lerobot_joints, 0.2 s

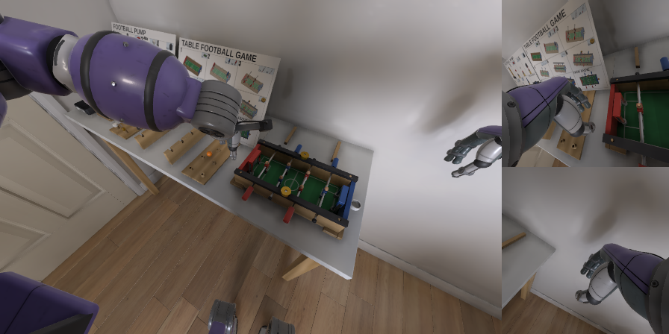R joints 135 78 -107 107 64 -61 53, 541 -394 930, 0 0 -100, 96 -27 0, 34, tips 15 22 124, 23 72 126, 6 72 126, -10 40 66. L joints 135 44 -115 126 53 -82 109, 493 151 891, 0 1 -100, -93 -35 0, 30, tips 15 -24 124, 24 -69 125, 6 -69 125, -10 -40 66. Torso joints 366. Base. Head 14 52. Camera 178 18 1238, 60 15 -78, 25 -97 0
{"right_j1.pos": 135.3, "right_j2.pos": 77.8, "right_j3.pos": -106.9, "right_j4.pos": 106.8, "right_j5.pos": 63.6, "right_j6.pos": -61.3, "right_j7.pos": 52.5, "right_grip.pos": 36, "right_thumb_x.pos": 14.7, "right_thumb_y.pos": 22.1, "right_thumb_z.pos": 124.2, "right_index_x.pos": 23.2, "right_index_y.pos": 71.7, "right_index_z.pos": 125.8, "right_middle_x.pos": 6.4, "right_middle_y.pos": 71.6, "right_middle_z.pos": 125.5, "right_ring_x.pos": -10.1, "right_ring_y.pos": 40.0, "right_ring_z.pos": 66.1, "left_j1.pos": 135.4, "left_j2.pos": 44.3, "left_j3.pos": -115.2, "left_j4.pos": 126.5, "left_j5.pos": 53.0, "left_j6.pos": -82.1, "left_j7.pos": 109.2, "left_grip.pos": 31, "left_thumb_x.pos": 15.5, "left_thumb_y.pos": -24.3, "left_thumb_z.pos": 124.0, "left_index_x.pos": 23.9, "left_index_y.pos": -68.7, "left_index_z.pos": 125.5, "left_middle_x.pos": 5.8, "left_middle_y.pos": -69.4, "left_middle_z.pos": 125.0, "left_ring_x.pos": -10.3, "left_ring_y.pos": -40.1, "left_ring_z.pos": 65.7, "t1.pos": 365.6, "forward.pos": 0.0, "left.pos": 0.0, "turn_left.pos": 0.0, "pan.pos": 14.2, "tilt.pos": 51.6}

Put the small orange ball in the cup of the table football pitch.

{"right_j1.pos": 134.9, "right_j2.pos": 77.6, "right_j3.pos": -107.2, "right_j4.pos": 106.6, "right_j5.pos": 63.3, "right_j6.pos": -60.8, "right_j7.pos": 52.8, "right_grip.pos": 36, "right_thumb_x.pos": 14.8, "right_thumb_y.pos": 23.0, "right_thumb_z.pos": 124.2, "right_index_x.pos": 23.1, "right_index_y.pos": 71.3, "right_index_z.pos": 125.0, "right_middle_x.pos": 6.4, "right_middle_y.pos": 71.5, "right_middle_z.pos": 124.8, "right_ring_x.pos": -10.1, "right_ring_y.pos": 40.1, "right_ring_z.pos": 65.6, "left_j1.pos": 136.0, "left_j2.pos": 52.2, "left_j3.pos": -117.6, "left_j4.pos": 123.7, "left_j5.pos": 50.3, "left_j6.pos": -75.7, "left_j7.pos": 100.5, "left_grip.pos": 31, "left_thumb_x.pos": 15.4, "left_thumb_y.pos": -24.4, "left_thumb_z.pos": 124.0, "left_index_x.pos": 24.0, "left_index_y.pos": -68.6, "left_index_z.pos": 125.5, "left_middle_x.pos": 5.1, "left_middle_y.pos": -69.6, "left_middle_z.pos": 125.0, "left_ring_x.pos": -10.3, "left_ring_y.pos": -40.2, "left_ring_z.pos": 65.7, "t1.pos": 368.7, "forward.pos": -0.2, "left.pos": -0.1, "turn_left.pos": 0.0, "pan.pos": 14.2, "tilt.pos": 51.6}
